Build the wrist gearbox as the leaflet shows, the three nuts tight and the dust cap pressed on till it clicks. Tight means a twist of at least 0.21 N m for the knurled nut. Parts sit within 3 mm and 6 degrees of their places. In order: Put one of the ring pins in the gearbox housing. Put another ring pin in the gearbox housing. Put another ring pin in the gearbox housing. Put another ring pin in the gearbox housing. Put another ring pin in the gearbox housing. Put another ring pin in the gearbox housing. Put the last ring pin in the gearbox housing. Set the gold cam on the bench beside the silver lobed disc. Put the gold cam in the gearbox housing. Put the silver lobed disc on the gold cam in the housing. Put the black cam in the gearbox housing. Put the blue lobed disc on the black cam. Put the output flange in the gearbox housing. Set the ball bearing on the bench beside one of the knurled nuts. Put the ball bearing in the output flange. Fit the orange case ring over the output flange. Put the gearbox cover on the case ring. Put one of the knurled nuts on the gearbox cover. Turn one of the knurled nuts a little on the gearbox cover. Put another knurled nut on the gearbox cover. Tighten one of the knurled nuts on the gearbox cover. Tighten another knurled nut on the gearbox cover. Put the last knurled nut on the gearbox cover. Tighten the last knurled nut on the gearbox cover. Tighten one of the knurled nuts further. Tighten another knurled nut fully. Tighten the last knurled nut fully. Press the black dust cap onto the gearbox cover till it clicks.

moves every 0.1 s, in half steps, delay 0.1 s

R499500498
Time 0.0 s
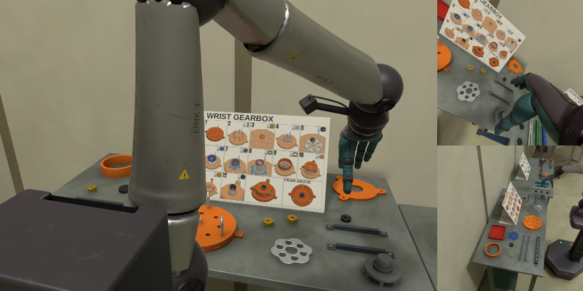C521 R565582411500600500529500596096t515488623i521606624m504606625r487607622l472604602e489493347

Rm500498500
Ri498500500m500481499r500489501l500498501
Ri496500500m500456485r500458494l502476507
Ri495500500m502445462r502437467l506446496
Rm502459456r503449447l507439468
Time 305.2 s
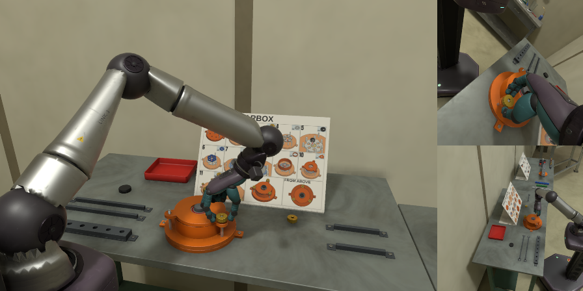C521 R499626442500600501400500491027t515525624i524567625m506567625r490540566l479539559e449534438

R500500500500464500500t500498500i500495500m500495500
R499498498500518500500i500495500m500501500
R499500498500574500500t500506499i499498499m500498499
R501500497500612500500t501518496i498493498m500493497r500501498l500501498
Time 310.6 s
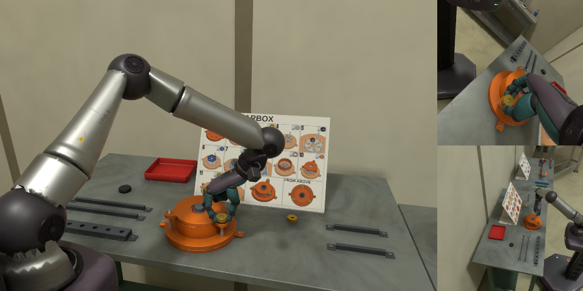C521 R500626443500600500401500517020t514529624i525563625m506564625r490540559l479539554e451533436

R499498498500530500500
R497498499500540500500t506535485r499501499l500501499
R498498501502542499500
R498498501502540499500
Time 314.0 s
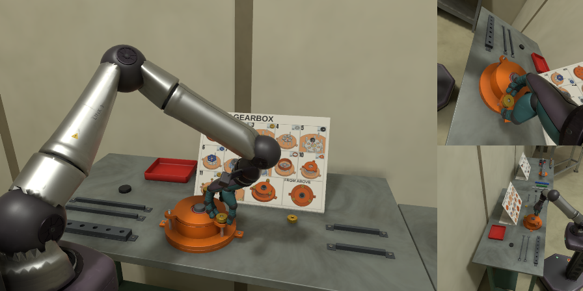C521 R499626443500600500426500567037t515521624i523575626m506572625r490540562l478540557e449528434

Ri500497500r500501503l500500502
Rr500500502
hold
Rr500499501l501500501
hold
R498482501500494500500
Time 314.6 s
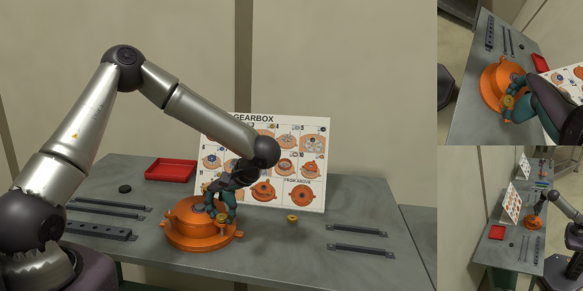C521 R499626443500600500426500567035t515521624i523572625m507572625r490540565l479540559e449528434

R497456508500486500500l500499501
R491444533500460500500
R481450566500428500500
R472468589500400500500
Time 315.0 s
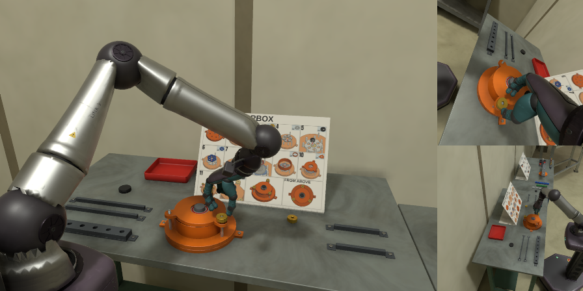C521 R498619447500600500414500551035t515521624i523572625m507572625r490540566l479539560e447527433

R472482598500386500500
R472492598500380500500
R472498598500380500500
R470510599500384500500
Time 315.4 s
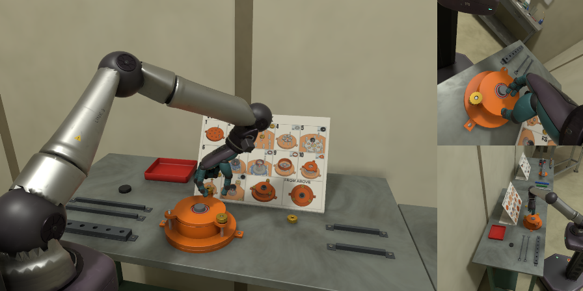C521 R494617462500600500400500495035t515521624i523572625m507572625r490540566l478539560e446532438

R469522597500394500500
R476534577501418502500
R486542546t500502500i500499500m500499500
R495536518500480500500t500505500i500495500m500495500
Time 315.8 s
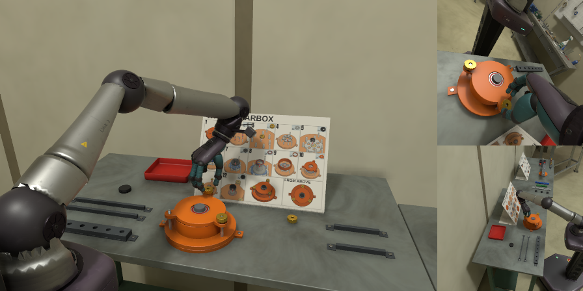C521 R490620477500600500419500442035t515521624i523572625m507572625r490540566l478539560e444543445

R499522503t500505500
Rt500505500i500495500m500495500
Rt500500499i500495500m500495500
Rt500499500i501495500m500495500
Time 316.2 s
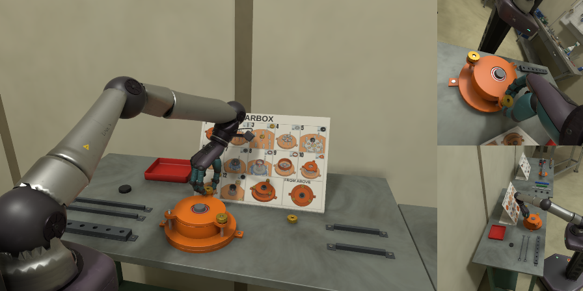C521 R490624478500600500421500438025t515525624i523566626m507565625r490540566l478539560e444547447

Rt500501500i500499500m499500500
Rt501510499i500497499m499498499r500500499l500501499
Rt502518495i499493497m500494497r500500497l501500497
Rt502521493i499490496m500491496l501500497
Rt502520494i498490497r500500497l501501497
Rt502513497i498493498m500494498r500500497l501501497
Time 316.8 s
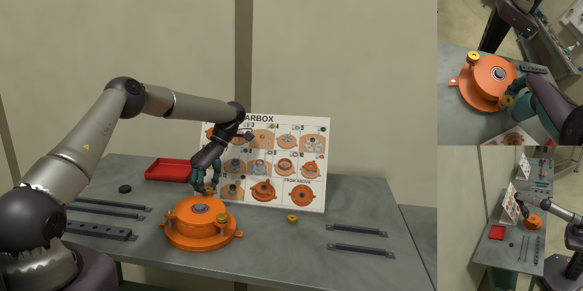C521 R490624478500600500421500438022t515528624i524565625m506564625r490540563l479539557e444547447

hold
Rm500495498r500500497l500500498
Rl500500498
Rr500501497l500500498
hold
Rl500501498
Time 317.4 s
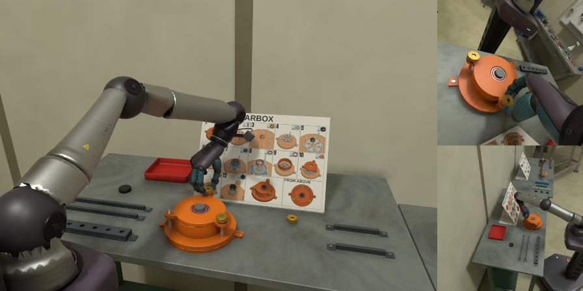C521 R490624478500600500421500438022t515527624i523565625m506565625r490540558l479540553e444547447

hold
R500498496r499501499
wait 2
R500498496500524500500t503516496i499492498m499494498r500502499l500501499
R500498496500550500500t503518495i499491498m499493498
R500498496500588500500t503520494i499490497m500492497
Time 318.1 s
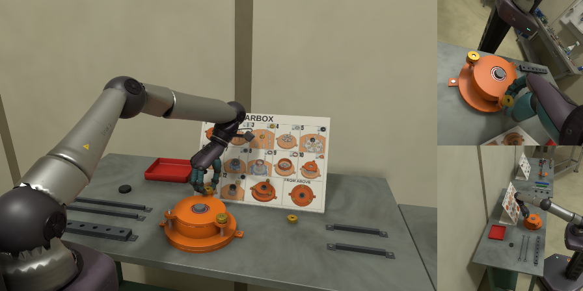C521 R490624478500600500420500440022t514527624i523565625m506565625r490542556l478541551e444547447

R500500496501616502500
R500498496503636501500
R500498496503646501500t505520494
R499498498500648500500
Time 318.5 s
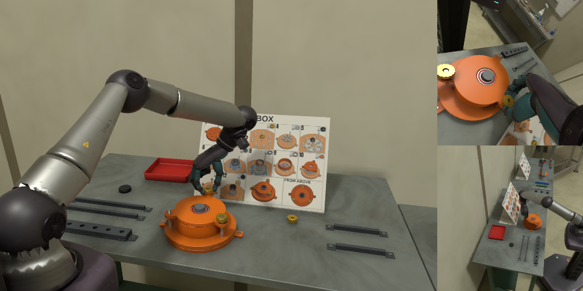C521 R490624478500600500400500493022t513528624i524564625m506565625r490543556l478542550e446541443

R499498498500648500500
R500498500500648500500
R499498498502648499500
R499498498502646499500
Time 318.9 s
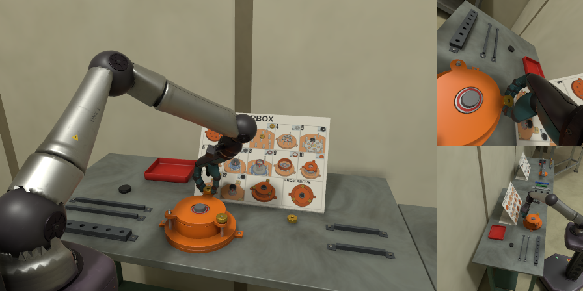C521 R490625478500600499428501570021t514528624i524564625m507565625r490543556l478542550e439530439

R500498496502642499500t503514496i499494498m499494497
R501498497502624499500t503505499i499498499m500498499
R501498497502594499500t503499500i500501500m500501500e422482487
R500498496502538499500t501497500i500503500m501503500
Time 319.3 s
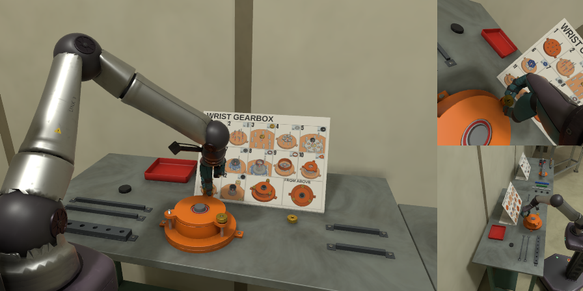C521 R490625478500600500508500600022t513528624i524565625m506565625r490543556l478542550e421521434

R501498497499480498500t501497500i500503500m500503500
R501498497499424498500
R502500499500386500500
R501500497500364500500i500501500m500501500r500498503l500499503
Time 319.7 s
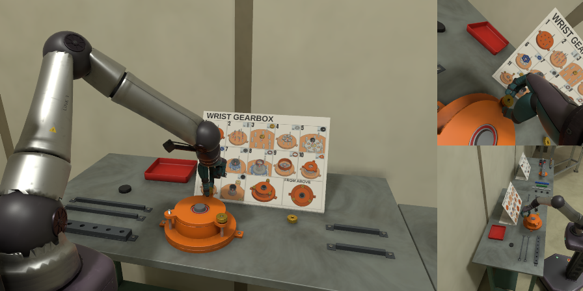C521 R490624478501600500496500600028t514525624i524568625m507569625r490543556l478542550e426523435

R500498496501356502500t501499500r500497504
R500498496501354502500
R500498496499352503500i500501500r500499503l500500502
R500498496499352503500
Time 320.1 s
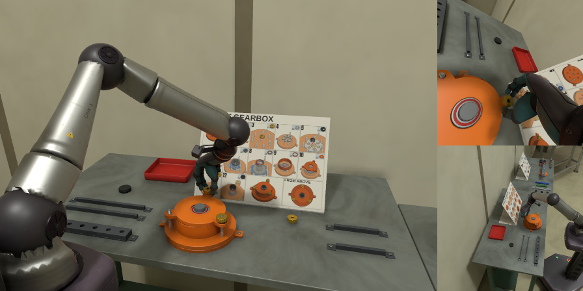C521 R490624478501600500432501574030t515524624i524568625m507569625r490540559l478541553e438529438

R500498496499352503500r500500502
R500500496499354503500r500500502l501498503
R500500496498358501500t500504500i499497500m500496500r500500505l501498505
R499498498498376501500
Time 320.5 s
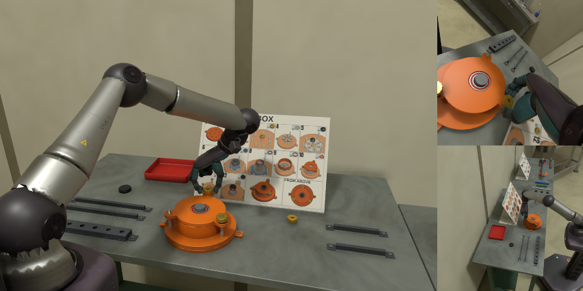C521 R490624478501600501400501499030t515524624i524569625m507569625r490540562l478540555e446540442

R497498499498406501500i500497500m500496500
R499498498498462501500t500499500i500497500m500496500
R499498498498518501500i500497500m500501500
R501498497500574500500i500497500
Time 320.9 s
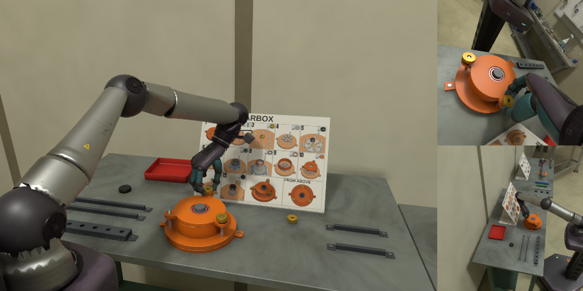C521 R490624478500600500417500445025t515525624i524566625m507565625r490540566l478539559e444546446

R501500497500614500500i500496500
R501498497502636499500t500504500i500499500m500497500r500500499
R500498500503644501500t500509498i499498499m499494499r500500497l500501498
R500498500503646501500t501513497i499496498m499492498l501500497
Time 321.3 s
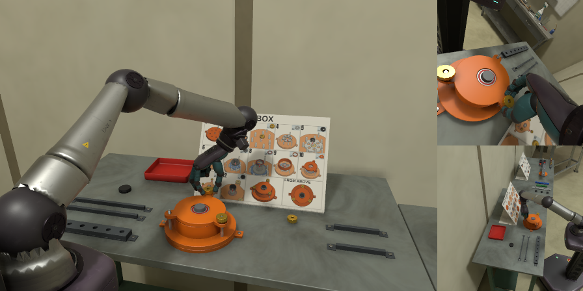C521 R490625478500600500400500494025t515525624i524564625m507567625r490540566l478539560e446541443

R499498498501646502500t502514496i499494498r500500497l501501497
R499498498500646500500r500500497l501501498
R499498498500644500500t502514496i498493498m500493497r500500497l501500498
R499496498502646499500t502516496i498492498m500492497r500500497l500500498e404446478
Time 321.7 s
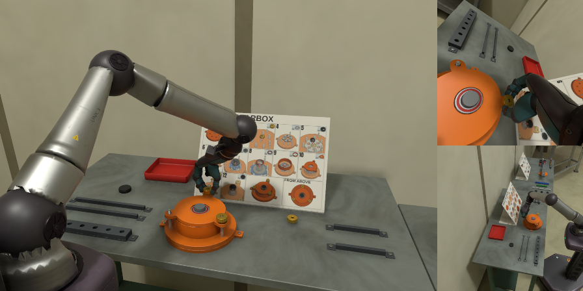C521 R490625478500600500429500570022t515528624i524564625m506565625r490540562l479540556e439530438

R501496497502642499500t501513496i499493498m500494497
R500496496502622499500t500505499i500498499m500498499r500500501l500501500
R500496496500592500500t500499500i501502500m500502500l500500501
R500498496499536498500t501497500i500503500m500503500
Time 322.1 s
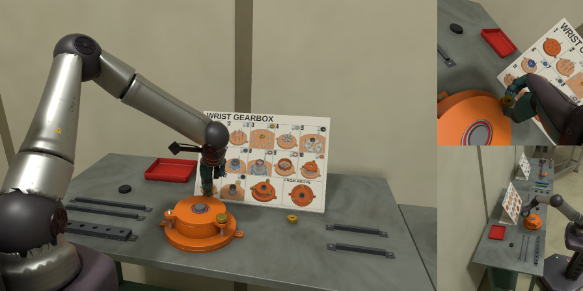C521 R490625478500600500501500600022t514527624i524564625m506565625r490540560l479540554e424522435

R501498497499480498500l500500501
R502500499499424498500i500501500
R502500499500386500500t500501500
R501500497500364500500t500501500i500502500m500502500r500500501l501500501e597548526
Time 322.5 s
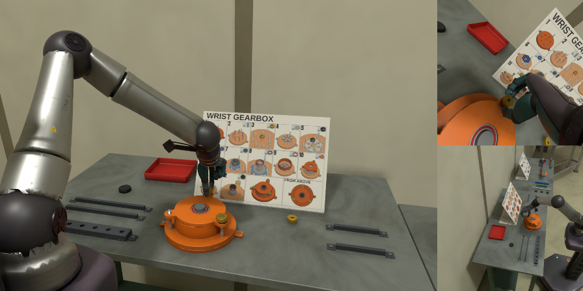C521 R490625478500600500504500600028t515524624i524567625m506568625r490540562l478540556e423521434

R500498496501356502500t500500501r500500502l501499502
R500498496501354502500l500500502
R500498496499352503500r500500502l500500501
R500500496499352503500r500500501
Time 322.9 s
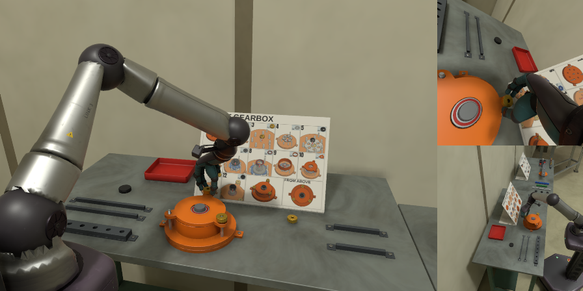C521 R490625478501600500432501574030t515524625i524569625m506570625r490540563l479540557e438529438

R500500496499352503500r500500501l500499501
R500500496499354503500i500501500r500500501
R500498496499358503500t500506499i500496500m500495500r500500502l500499502
R498498496498376501500
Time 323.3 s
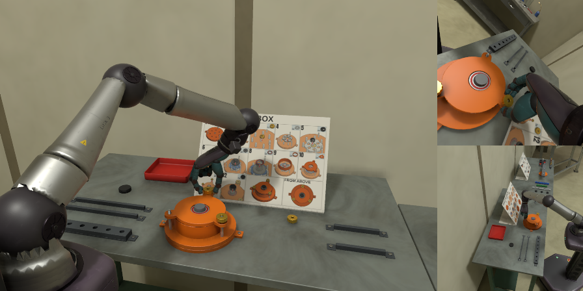C521 R490625478501600501401501488030t515525625i524569625m506570625r490540565l478539559e446543444

R497498499498406501500t500506500m500495500
R497498499498462501500t499500500i499496500m500501500
R499498498498520501500m500501500
R500500496500576500500t500505499i499500500m500498499
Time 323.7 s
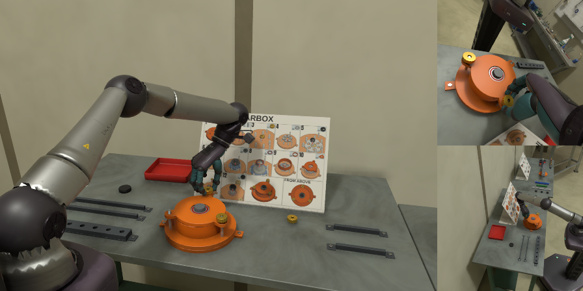C521 R490625478500600500417500445024t516527625i524565625m506566625r490540566l479539560e444546446

R501500497500612500500t501514497i499497499m500494498r500501498l500501498
R499498498500634500500t502515497m500493498r500500497l501500497
R499498498501644502500t503515496i499495498l501501497
R499498498503646501500t503516495i499493498m500492497r500500497l501501497
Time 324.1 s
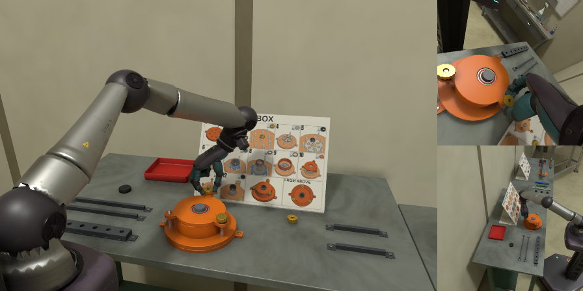C521 R490625478500600500400500494022t514528625i523565625m506566625r490540564l479539558e446541443

R499498498502648499500t503518495i499492498r500500497
R499498498500648500500t503520494i499491498m500490497r500500497l500500498
R499498498500648500500i499491497r500500497l500500498
R499498498502646499500l500500498
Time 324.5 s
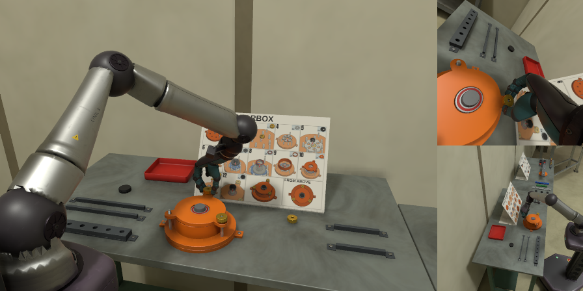C521 R490625478500600500428500570021t515528624i524565625m506565625r490540561l479540555e439530439

R499498498502642499500t502516495i499493498m499493497
R498498496502624499500t501506499i499498500m500498499r500500501l500500501
R498498496502598499500t500499500i500502500m500501500
R500498496499562498500t500497500i500504500m500503500
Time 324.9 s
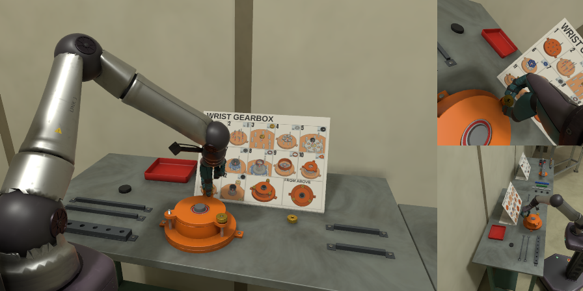C521 R490625478499600500508500600023t514527625i524565625m506565625r491540560l479540554e421521434

R501498497t501496500i500504500m500504500e469500499
Ri500503500e484504503
Ri500501500
Rr500500502l500500502
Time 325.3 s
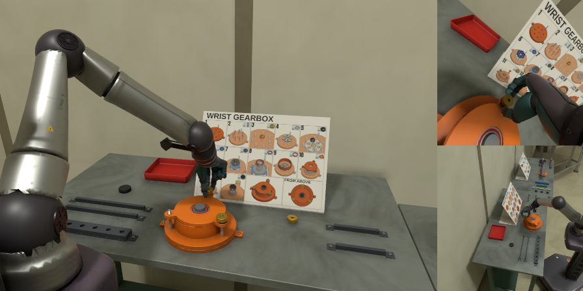C521 R490625478500600500527500596031t515523625i524569625m506570625r491540560l479540555e417520434

Rl501499503
R499498498502488499500t500501500i500501500l501498503
R499498498500464500500r500500502l500499503
R501500497500432500500
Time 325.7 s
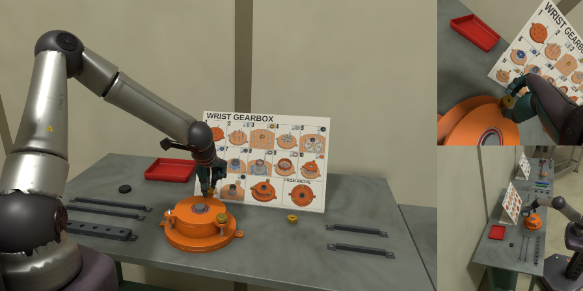C521 R490625478500600500526500597031t515523625i524569625m506570625r491540562l479539557e417520434

R501500497500398500500r500500502
R503500497501374502500r499500502
R501498497501360502500
R502498495501354502500
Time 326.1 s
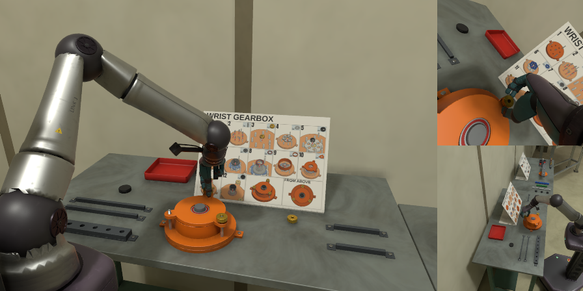C521 R489625478501600500477501597031t515524625i524570625m506570625r490540565l478539559e429523436

R502498495501354502500r500500501
R502498495499354503500
R500500496499354503500
R500500496499354503500
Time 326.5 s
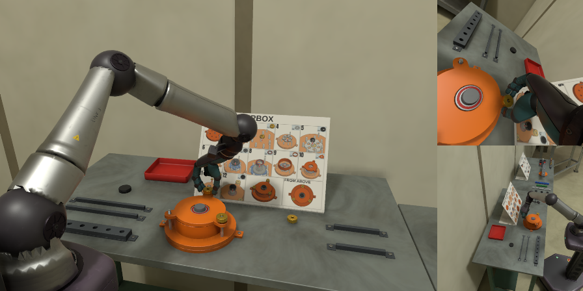C521 R490625478501600501413501549031t515524625i524570625m506570625r490540566l478539559e442533440

R500498496498354501500
R499498498498366501500t500506500i499496500m500495500
R497498499498388501500
Rt500506500i500496501m500495500
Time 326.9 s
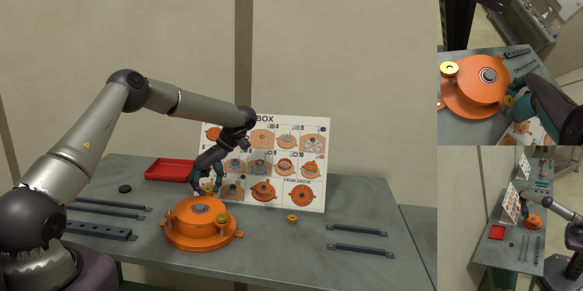C521 R490625478500600501408501461027t515526625i524568625m506567626r490540566l478539559e445545445

R499498498498490501500t500500499i500496500m500499499
R499498498500548500500i500495500
R499500498500596500500i500494500
R501498497500626500500t500508498i500498499m500497499
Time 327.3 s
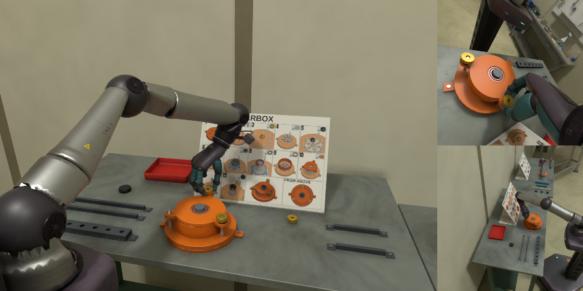C521 R490625478500600500409500458025t515525624i524564626m506566625r490540566l478539559e446544445

R502498499500640500500t502516497i499496498m500494499r500500498l501501498
R500498500500646500500t502519496i498494498m499492498r500500497
R499498498502646499500t504518495i498492497m499491497r500500497l501501497
R497498499502646499500i498491497r500500497
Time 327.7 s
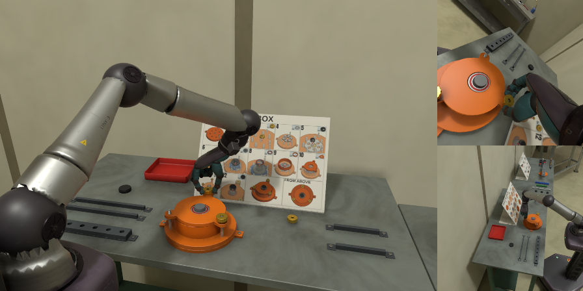C521 R490625478500600499403500525021t514528624i524564625m506566625r490540564l479540558e445537441

R499498498502646499500t503519494i498490497m500490496r500500497l500500498
R499498498502646499500t503520494r500500497l500500498e412442476
R499498498502646499500r500500497l500500498
R501498497502634499500t501511497i499495498m500495498r500500499l500500499
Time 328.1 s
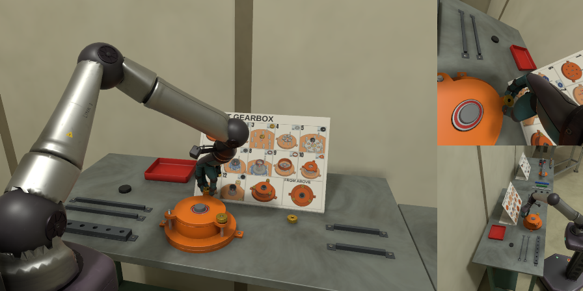C521 R490625478500600500454500589021t515528624i524564625m506564625r490540561l479540555e434526437

R501498497500612500500t500501500i500501500m499500500r500500502l500500501
R500498496500566500500t500498500i500503500m500502500r500500502
R501498497499508498500t501496500i500504500m500504500
R501498497499450498500
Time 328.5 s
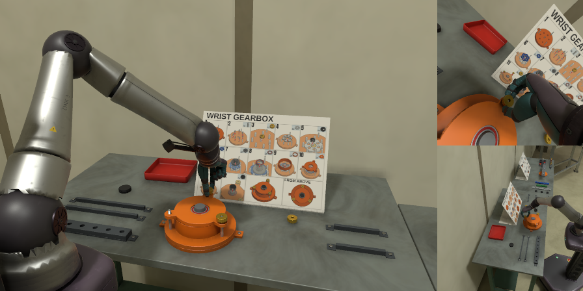C521 R489625478499600500519500598024t514526625i524565625m506566625r490540561l478540555e420520434

R502498499500402500500e572528518
R501498497500374500500i500502500r500500502l500500502
R500500496501358502500
R500500496501354502500r500500502
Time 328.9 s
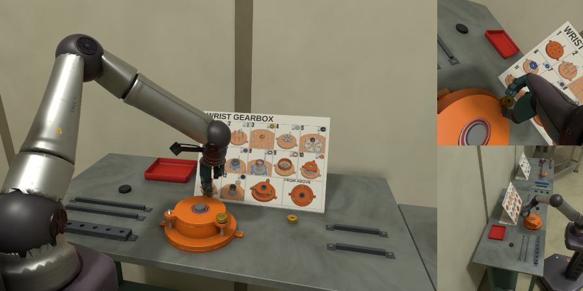C521 R490625478501600499478501597030t515524624i524568625m506569625r490540562l478540556e428524436

R502500495501352502500r500500502l500500502
R502498495501352502500r500500502
R500498496499352503500m500501500
R500498496499354503500
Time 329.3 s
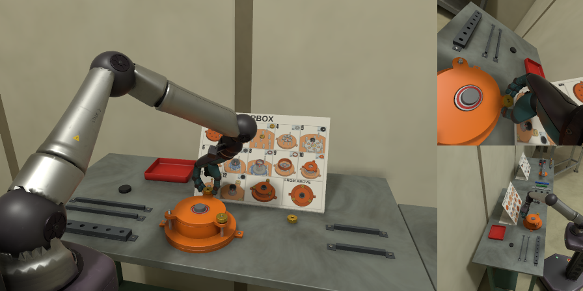C521 R490625478501600501408501539031t515523624i524570625m506569625r490540565l478540558e444536441

R500500496498354501500l501499501
R500500496498366501500t500505500i500496500m500495500r500501501
R499498498498388501500m500495500
Rt500505500i500495500m500495500
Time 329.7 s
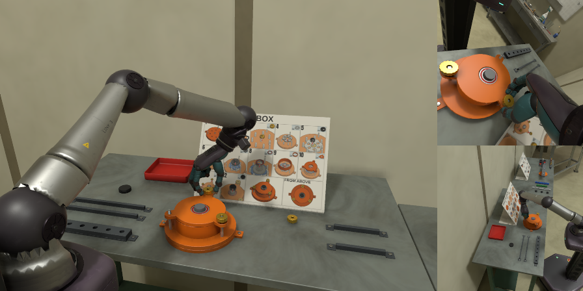C521 R490625478501600501405501469029t515524624i524569625m506569625r490540566l479539559e446544444

R499498498498490501500t500499500i500495500m501500500
R499498498498548501500i500495500
R499500498500596500500t500506498i499499499m500497499
R501500497500626500500t501515497i499497499m499494498r500500497l500500498
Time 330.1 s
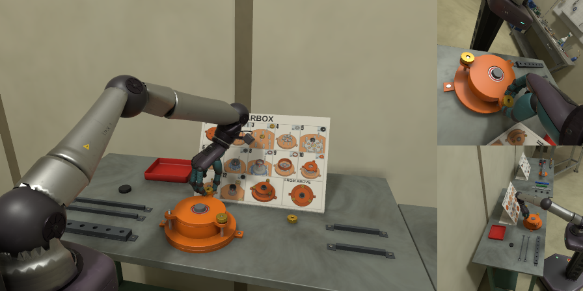C521 R490625478500600500412500452025t515525625i524564626m507566625r490540566l479539560e445546446

R499498498500640500500t501514497l501500497
R499498498501646502500t503514497i499494498m500494498r500500497
R497498499503646501500t503515496i499492497m500493497r500500497l501501497
R499498498502646499500t504517495m500492497r500500497
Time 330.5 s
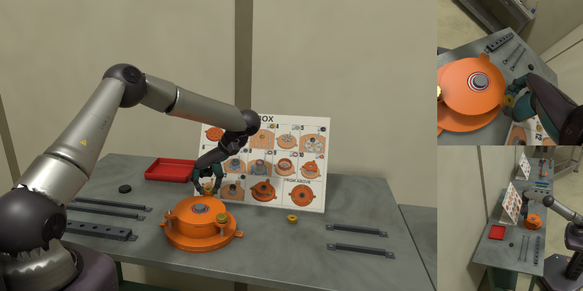C521 R490625478500600499406500535022t514528624i524565625m506565625r490540563l479539557e443535440

R499498498502646499500t504518495i498492498m499491497r500500497l500500498
R499496498500646500500t504520494i498491498r500500497l500500498
R499496498502646499500l500500498
R499498498502634499500t501510498i499495499m500496499r500500499l500500499
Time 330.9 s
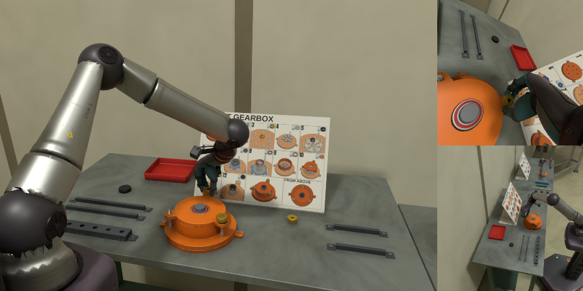C521 R490625478500600500454500589021t515528624i524564625m506564625r490540560l479540554e434526437

R500498496502612499500t499500500i500500499m501500500r500500502l500500501e409474484
Rt500498500i500503500m501503500r500500502
R501498497499510498500t501497500i500504500m500503500
R501498497499450498500m500502499
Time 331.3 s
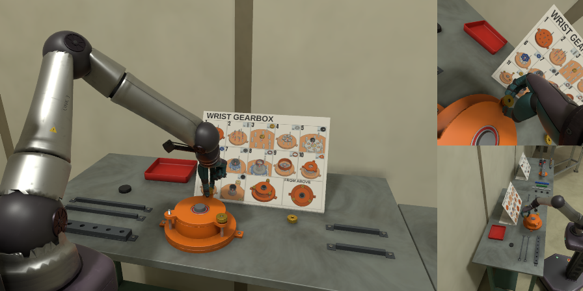C521 R489625478500600500520500598026t514526625i524566625m507567626r491540561l479540554e420521434

R502498499499402498500
R501500497500374500500m500501500r500500502l500500502
R501500497501360502500i500501500r500500503
R500500496501354502500
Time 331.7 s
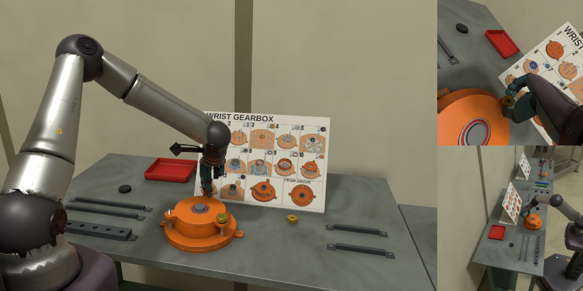C521 R490625478501600500478501597029t515524624i524569625m506569625r491540561l479540555e429523436

R502498495501352502500r500500502l500500502
R499498494499352503500
R499498494499352503500r499500501
R500498496499352503500m500501500r499500501l500500501
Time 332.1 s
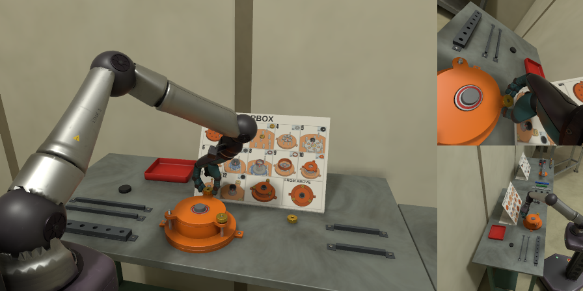C521 R490625478501600500408501540030t515524624i524569625m506569625r491540564l478540558e444536441

R501498497498354501500r500500501
R501498497498366501500t500506500i500495500m500495500r500500501l501499502
R499498498498388501500m500495500r500500501
R499498498498422501500i500495500m500495500
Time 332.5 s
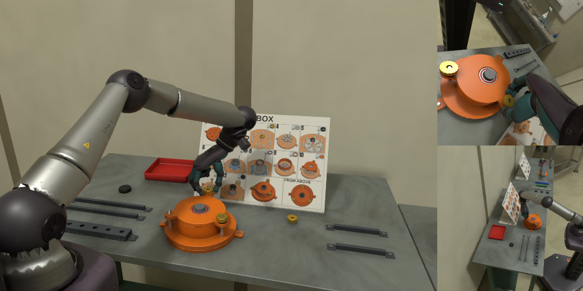C521 R490625478501600501405501469029t515525625i524568625m506569625r490540565l479540559e446543444

R497498499498456501500t500500499i500495500m500500499
Rt500503500i500499500m500499500
Rt501510498i499496499m500496499r500500499l500500499
Rt501517496i498494498m500493498r500500497l500500497
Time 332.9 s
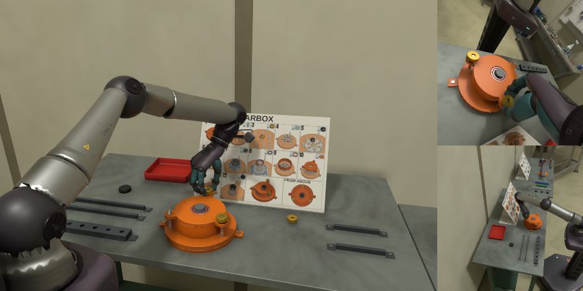C521 R490625478500600500421500439024t515526625i524564626m506566625r490540566l479539560e444546446

Rt501515496m500494498l501500497
R499500498500504500500t501516496m500494498r500500497
R499500498500522500500r500500497l501501497
R498500496500548500500t501516495i499493497m500493497
